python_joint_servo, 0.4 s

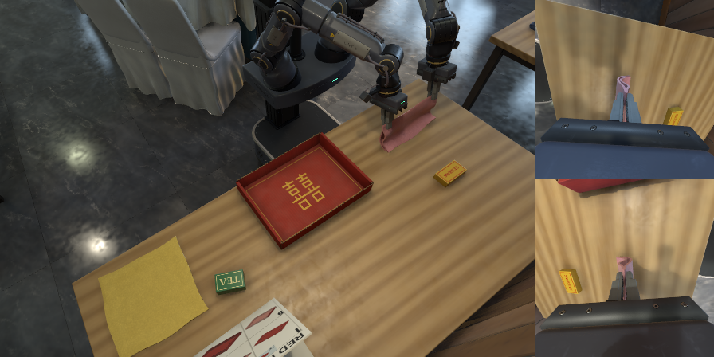R joints -19 39 1 78 -29 58 -58, 583 -89 880, 25 0 -97, -97 0 -25, 5. L joints -5 38 17 79 -39 61 -56, 585 126 880, 25 0 -97, 97 0 25, 5. Torso joints 378. Base. Camera 1004 -778 1706, -49 26 -83, 57 82 -8
right.servo_j([-0.324, 0.685, 0.025, 1.361, -0.511, 1.015, -1.014])
right.gripper.move(0.005)
left.servo_j([-0.082, 0.662, 0.298, 1.386, -0.685, 1.064, -0.980])
left.gripper.move(0.005)
torso.move(0.378)
base.move(0.000, 0.000, 0.000)

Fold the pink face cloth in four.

right.servo_j([-0.420, 0.576, -0.077, 1.684, -0.688, 0.690, -0.784])
left.servo_j([-0.122, 0.543, 0.217, 1.706, -0.861, 0.754, -0.750])
